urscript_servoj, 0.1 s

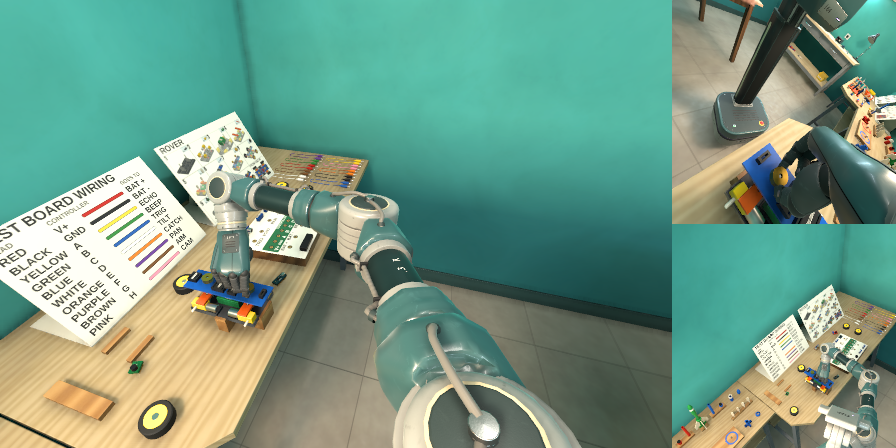R joints 75 49 -76 60 112 -107 -119, 529 -310 873, 0 0 -100, -68 73 0, 8, tips 10 31 124, 16 62 125, 7 44 68, -9 40 59, -21 40 54. Torso joints 645. Base. Head -53 37. Camera 106 -74 1381, 48 -64 -60, -80 -60 0
servoj([1.3088, 0.8550, -1.3261, 1.0470, 1.9514, -1.8649, -2.0703])
rq_move(235)
set_thumb([0.010, 0.031, 0.124])
set_index([0.016, 0.062, 0.125])
set_middle([0.007, 0.044, 0.068])
set_ring([-0.009, 0.040, 0.059])
set_little([-0.021, 0.040, 0.054])
set_torso([0.645])
set_base([0.000, 0.000, 0.0000])
set_head([-0.9312, 0.6378])

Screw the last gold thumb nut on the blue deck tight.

servoj([1.3046, 0.8906, -1.3314, 1.0747, 1.9937, -1.7996, -1.9740])
rq_move(254)
set_thumb([0.020, 0.060, 0.113])
set_index([0.021, 0.034, 0.113])
set_middle([0.007, 0.044, 0.065])
set_ring([-0.010, 0.041, 0.057])
set_little([-0.021, 0.041, 0.052])
set_base([0.000, 0.000, 0.0001])
set_head([-0.9284, 0.6386])
